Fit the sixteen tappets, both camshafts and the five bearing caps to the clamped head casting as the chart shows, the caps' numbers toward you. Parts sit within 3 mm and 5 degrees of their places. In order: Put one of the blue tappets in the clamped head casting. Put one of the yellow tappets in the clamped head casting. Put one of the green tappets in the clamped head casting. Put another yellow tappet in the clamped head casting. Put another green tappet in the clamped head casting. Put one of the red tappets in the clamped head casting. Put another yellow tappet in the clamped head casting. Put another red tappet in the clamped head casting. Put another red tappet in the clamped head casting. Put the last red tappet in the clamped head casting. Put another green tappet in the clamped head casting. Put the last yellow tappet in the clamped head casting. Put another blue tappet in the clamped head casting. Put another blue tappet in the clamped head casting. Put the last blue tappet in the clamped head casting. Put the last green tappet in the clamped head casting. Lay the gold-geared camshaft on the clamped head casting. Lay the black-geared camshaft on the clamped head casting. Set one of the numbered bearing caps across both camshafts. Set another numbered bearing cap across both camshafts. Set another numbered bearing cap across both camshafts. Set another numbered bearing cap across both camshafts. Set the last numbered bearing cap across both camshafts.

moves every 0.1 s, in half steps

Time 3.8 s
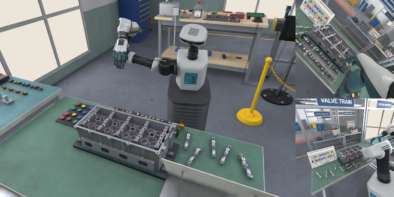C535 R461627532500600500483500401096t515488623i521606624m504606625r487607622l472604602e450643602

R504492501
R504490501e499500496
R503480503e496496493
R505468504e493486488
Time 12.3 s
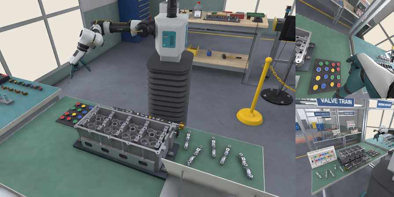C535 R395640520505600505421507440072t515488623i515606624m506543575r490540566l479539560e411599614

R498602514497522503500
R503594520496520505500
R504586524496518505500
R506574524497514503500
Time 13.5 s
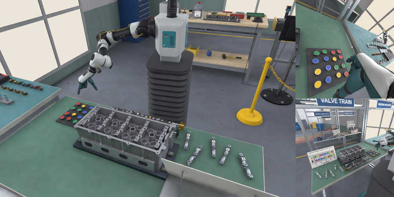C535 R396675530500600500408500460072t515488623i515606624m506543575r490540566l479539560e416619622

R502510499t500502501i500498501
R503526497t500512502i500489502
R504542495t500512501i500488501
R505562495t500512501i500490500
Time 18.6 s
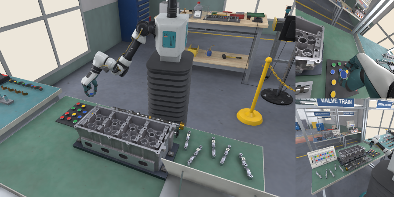C535 R411666506500600500420500440012t515528624i516565625m506545563r490541557l478541551e449664583

R561478411500480500500t503519494r500502499l500501499
R561484409500480500500
R561490409499482502500
R564492408499480502500
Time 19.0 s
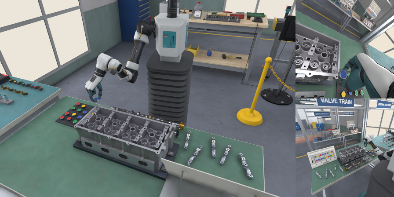C535 R423663486500600500429500429012t516528624i516565625m506545562r490543556l478542551e467663560

R563494412500480500500
R561496409498480499500
R561496409498482501500
R563496410498482501500
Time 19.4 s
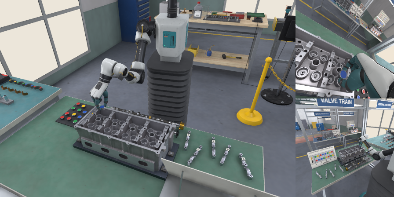C535 R435663467500600500440501420012t516528624i516565625m506545562r490543556l478542551e479657546

R563498410500482500500
R561502411500484500500
R560510413498488499500
R553520422
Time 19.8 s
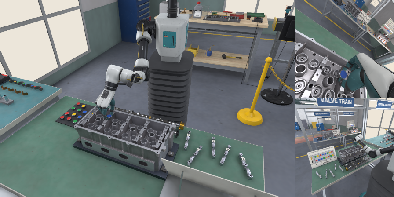C535 R448664448500600501450501414012t516528624i516565625m506545562r490543556l478542551e487648535

R538536448498498501500
R520544474
R505532495
hold
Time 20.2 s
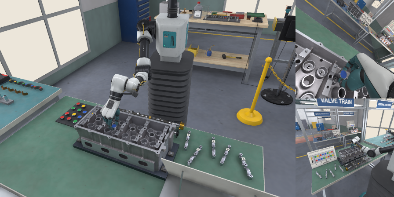C535 R453672440500600501451500413012t516528624i516565625m506545562r490543556l478542551e490645533

hold
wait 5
R503496503
hold
hold
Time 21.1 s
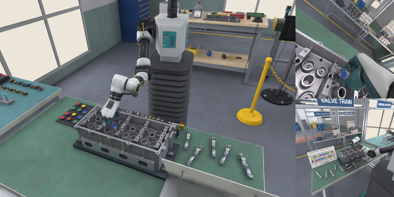C535 R453672440500600500451500413012t516528624i516565625m506545562r490543556l478542551e490646534

hold
R503506503
R505518505
R505524505
R505520504
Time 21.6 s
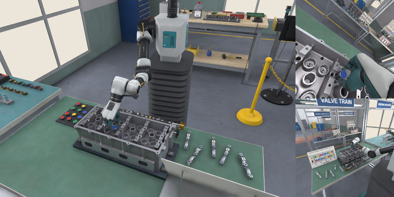C535 R453676441500600500451500413012t516528624i516565625m506545562r490543556l478542551e490647535

R503518503
R503514503
R501510502
R502506501
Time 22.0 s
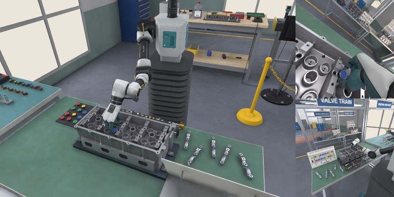C535 R453679441500600500451500413012t516528624i516565625m506545562r490543556l478542551e491648536

R502502501
hold
hold
hold
hold
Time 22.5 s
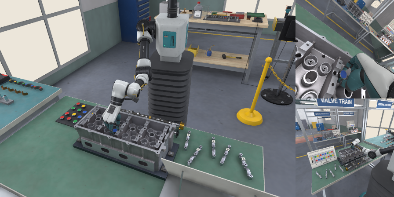C535 R453680441500600500451500413012t516528624i516565626m506545562r490543556l478542551e490648536

Rt501510498i501489497
Rt500499500i500499500
Rt500498500i500502500
Rt500496500i500504500
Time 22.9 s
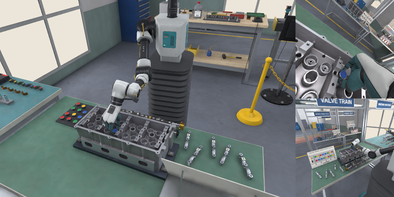C535 R453680441500600500451500413015t516526624i516567626m506545562r490543556l478542551e490648536

Rt500493500i500508500m500499503r500499502l500499501
R502492501m500499507r500496504l501497503
R502466501i500504500m500498507r500499505l500499504
R496438505m500500506r500499503l501498504
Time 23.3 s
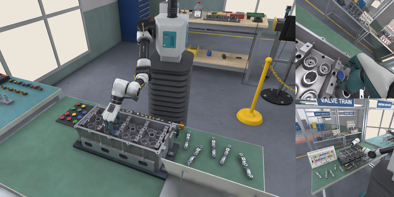C535 R453676441500600500451500413024t516520624i516574626m506543569r490541560l478540554e490648535

R477424523499502498500t499500500m500500505r500501504l501499505
R452430545499506498500
R432448564497510495500r500501503l500501503
R422468571496514493500r500500502l500500502
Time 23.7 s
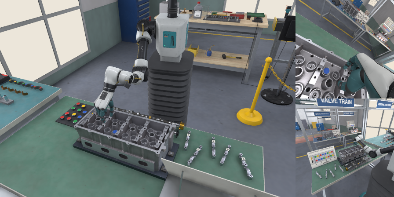C535 R442664451503600498446500416024t515520624i516574626m506543573r490542564l479539559e485649537

R416482576494518490500m500500501
R418490575494518490500r500499501
R418494575494518492500r500499501
R418494575494520492500
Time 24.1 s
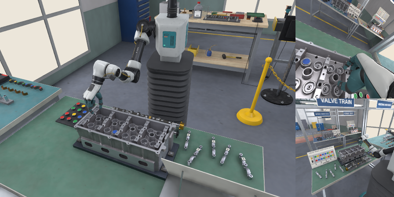C535 R424663466508599492435500424024t515520624i516574626m506543574r490540566l479539560e470656547

R418496576494520492500
R418496575494518492500
R416500576492518491500
R418502576492520491500
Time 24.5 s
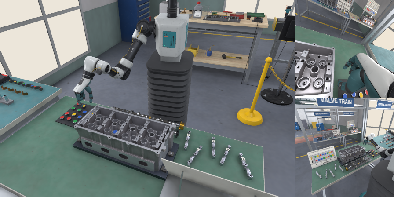C535 R407663482513598486425500434024t515520624i516574626m506543574r490540566l479539560e451658564

R418506576491520493500
R420510575491520493500
R421520573491518493500
R423528572490518493500
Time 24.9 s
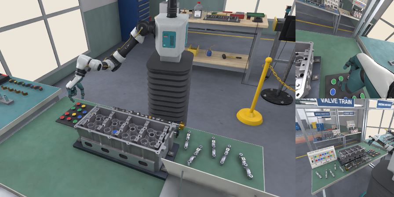C535 R390667497515596478417500445024t515520624i516574626m506543574r490540566l479539560e434653588

R426540568490520493500
R432552564491520495500
R440568556491518495500
R451582546491516495500
